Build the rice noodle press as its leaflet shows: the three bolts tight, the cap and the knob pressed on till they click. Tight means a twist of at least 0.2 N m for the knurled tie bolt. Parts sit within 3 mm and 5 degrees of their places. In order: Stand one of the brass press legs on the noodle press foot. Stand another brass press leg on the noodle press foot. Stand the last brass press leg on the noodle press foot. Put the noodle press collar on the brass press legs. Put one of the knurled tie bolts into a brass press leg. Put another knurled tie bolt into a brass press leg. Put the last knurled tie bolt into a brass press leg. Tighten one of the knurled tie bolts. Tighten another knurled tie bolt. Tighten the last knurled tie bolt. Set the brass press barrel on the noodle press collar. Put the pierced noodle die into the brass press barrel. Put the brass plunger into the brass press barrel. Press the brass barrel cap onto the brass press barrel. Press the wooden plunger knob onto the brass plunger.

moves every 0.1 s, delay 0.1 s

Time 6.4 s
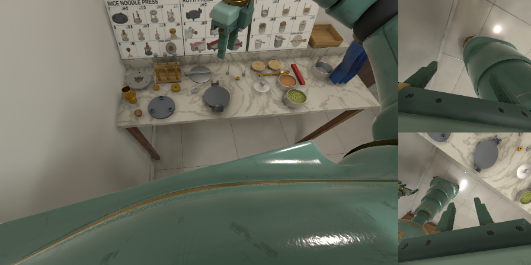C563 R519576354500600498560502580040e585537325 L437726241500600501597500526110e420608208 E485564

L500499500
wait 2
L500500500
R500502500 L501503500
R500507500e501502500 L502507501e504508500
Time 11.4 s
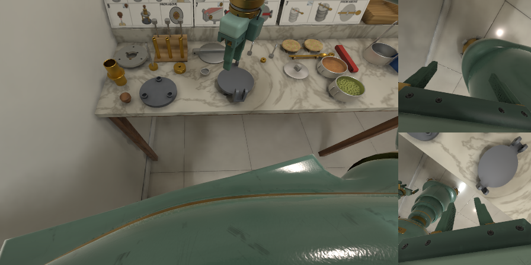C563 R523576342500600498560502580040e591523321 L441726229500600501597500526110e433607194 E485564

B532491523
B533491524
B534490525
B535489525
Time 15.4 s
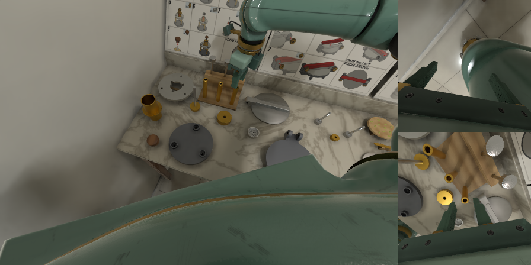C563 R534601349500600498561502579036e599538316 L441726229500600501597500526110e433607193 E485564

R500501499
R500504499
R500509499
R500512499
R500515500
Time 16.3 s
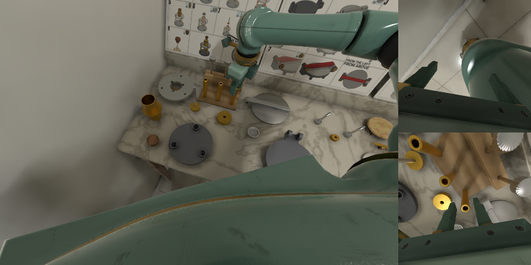C563 R534611348500600498561502579036e598543316 L441726229500600501597500526110e433607193 E485564

R500512500
R500509500
R500506500
hold
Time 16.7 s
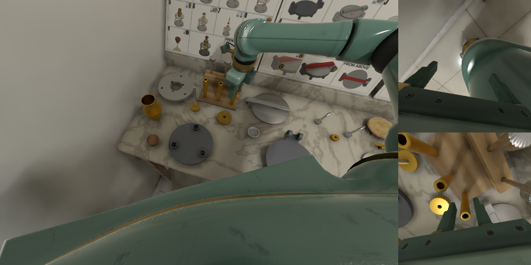C563 R534616348501600498562501579036e597546316 L441726229500600501597500526110e433607193 E485564

hold
hold
R501500500500500500492
R502500501
R501500501500500500492
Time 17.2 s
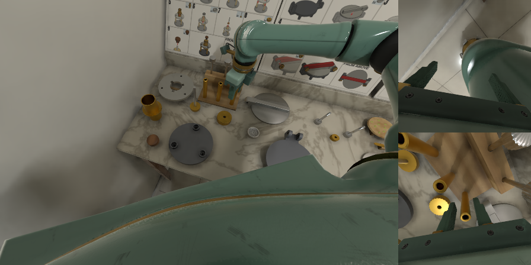C563 R534616348501600498562501579031e597546316 L441726229500600501597500526110e433607193 E485564

R500499500500500500492
R500499499500500500492
R500499499500500500492
R501500500500500500493
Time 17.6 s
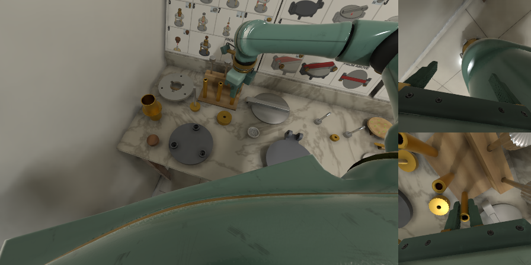C563 R534616348501600498562501579017e597546316 L441726229500600501597500526110e433607193 E485564

hold
R500500500500500500493
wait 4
R500498500
R500496500
R500492500
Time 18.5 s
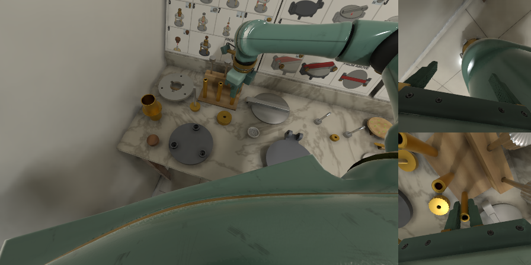C563 R534616348500600498562501579016e597546316 L441726229500600501597500526110e433607193 E485564

R500489500
R500486500
R501485501
R501484500
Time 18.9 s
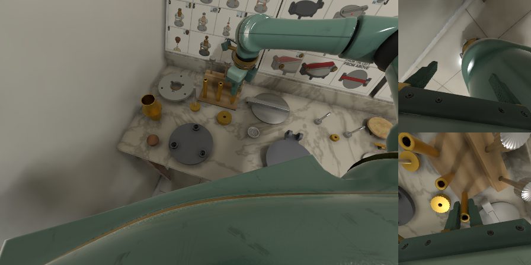C563 R534613349500600498562501579016e598544316 L441726229500600501597500526110e433607193 E485564

R501484500
R500485500
R500488499
R500491499
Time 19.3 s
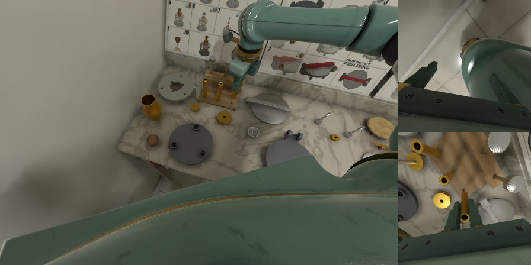C563 R534606349500600498562501579016e598541316 L441726229500600501597500526110e433607193 E485564

R500494500
hold
hold
R500499499
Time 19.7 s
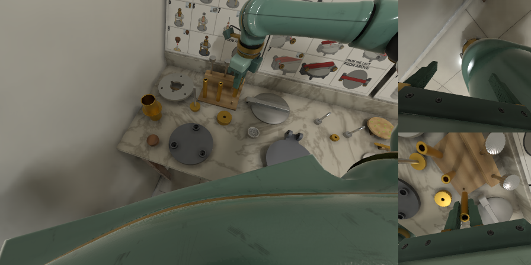C563 R534604349500600498562501579016e599540316 L441726229500600501597500526110e433607193 E485564

hold
R499499499
R496499496
R492499492
R485500486
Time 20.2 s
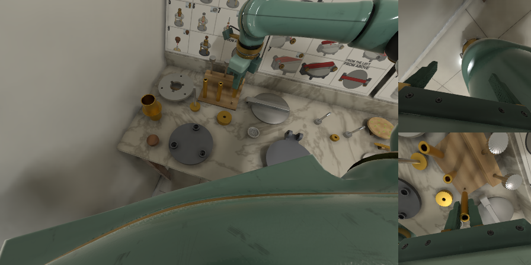C563 R533604348500600498562501579016e598540316 L441726229500600501597500526110e433607193 E485564

R478500481
R472500476
R468500473
R466501471
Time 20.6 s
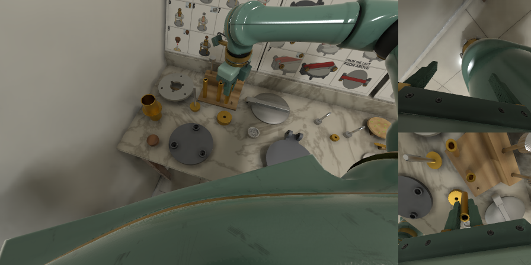C563 R524604339501600499562501578016e594539319 L441726229500600501597500526110e433607193 E485564

R465502471
R465502470
R465501470
R465501471
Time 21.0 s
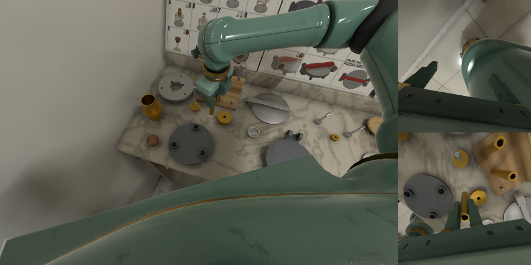C563 R507605325501600499562501579016e579539324 L441726229500600501597500526110e433607193 E485564

R465502471499500501500
R465501471
R466501470
R466501470
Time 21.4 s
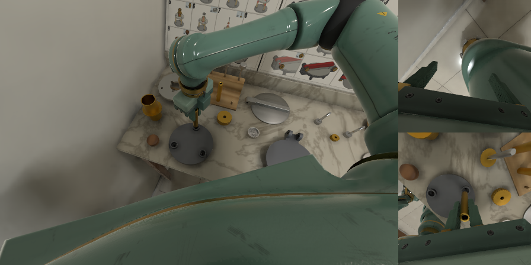C563 R493606313500600498562502578016e563539327 L441726229500600501597500526110e433607193 E485564

R466502471
R470501474500499501500
R475500478e471504497
R482500485
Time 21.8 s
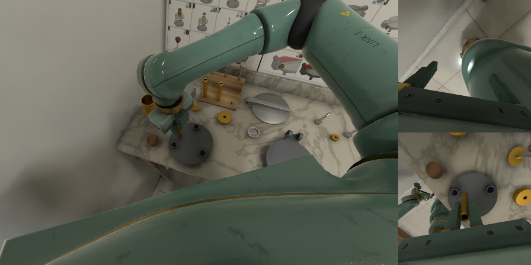C563 R481607303500600498561502579016e550539327 L441726229500600501597500526110e433607193 E485564

R488500490
R494499495
R498499498
hold
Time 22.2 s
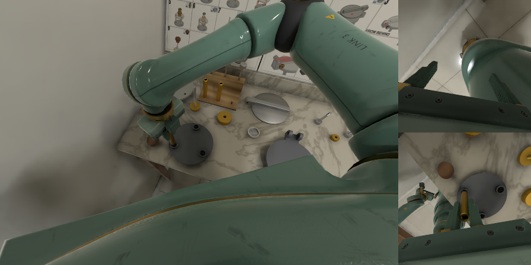C563 R477607300499600498561502579016e544540325 L441726229500600501597500526110e433607193 E485564

hold
R500500500
R500502499
R500504498
R500505497
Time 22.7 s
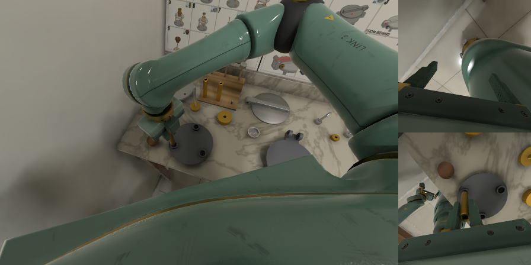C563 R477608299499600498561502579016e543541325 L441726229500600501597500526110e433607193 E485564

R500504498
R500504499
R500504500
R500503499
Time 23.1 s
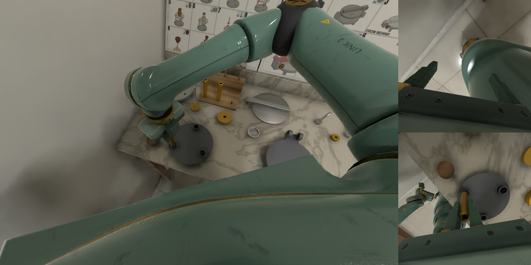C563 R477610299499600498561502579016e543542325 L441726229500600501597500526110e433607193 E485564

R501502499
R501503499
R500503500
R500503499
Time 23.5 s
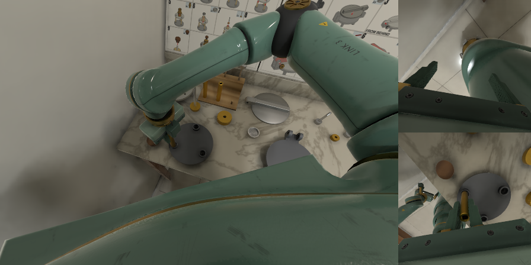C563 R477611299500600498561502579016e543543325 L441726229500600501597500526110e432607193 E485564

R500499500500500500500
R500498499
hold
hold
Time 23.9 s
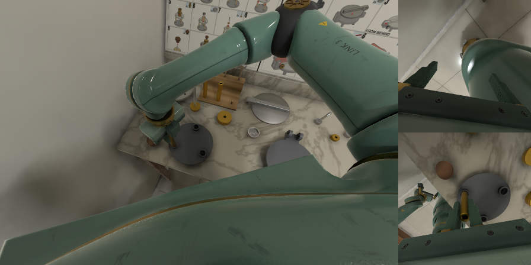C563 R477611299500600498561501579016e543543325 L441726229500600501597500526110e433607193 E485564

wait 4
R500500500
hold
R500501500
R500502500
R500503500
R500502500
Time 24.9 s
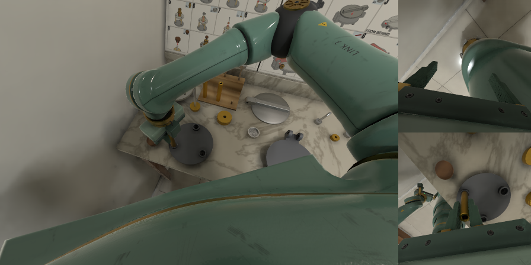C563 R477612299500600498561501579016e543543325 L441726229500600501597500526110e433607193 E485564

R500502500
R500502500
R500502500
R500502499
